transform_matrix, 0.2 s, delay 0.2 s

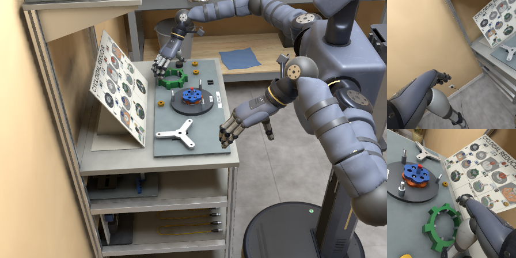R 548 -445 62, 0 0 -100, 63 78 0, 96, tips 14 -34 109, 21 127 109, 4 127 111, -12 127 108, -30 122 87. L 340 301 335, 0 0 -100, -100 0 0, 96, tips 15 12 123, 21 -106 124, 4 -106 125, -13 -107 122, -28 -104 102. Base. Camera 481 1111 1053, -1 -76 -65, -100 3 -2
right matrix: -0.780 0.626 -0.003 0.548 0.626 0.780 0.004 -0.445 0.005 0.001 -1.000 0.062; gripper: 0.096; thumb: 0.014 -0.034 0.109; index: 0.021 0.127 0.109; middle: 0.004 0.127 0.111; ring: -0.012 0.127 0.108; little: -0.030 0.122 0.087
left matrix: 0.000 -1.000 -0.001 0.340 -1.000 0.000 0.000 0.301 0.000 0.001 -1.000 0.335; gripper: 0.096; thumb: 0.015 0.012 0.123; index: 0.021 -0.106 0.124; middle: 0.004 -0.106 0.125; ring: -0.013 -0.107 0.122; little: -0.028 -0.104 0.102
base: 0.000 0.000 0.000

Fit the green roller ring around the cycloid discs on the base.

right matrix: -0.780 0.626 -0.003 0.548 0.626 0.780 0.004 -0.445 0.005 0.001 -1.000 0.041; thumb: 0.015 -0.028 0.113; index: 0.021 0.124 0.112; middle: 0.004 0.125 0.113; ring: -0.012 0.124 0.111; little: -0.029 0.120 0.089
left matrix: -0.001 -1.000 -0.001 0.340 -1.000 0.001 0.000 0.301 0.000 0.001 -1.000 0.335
base: 0.000 0.000 0.001
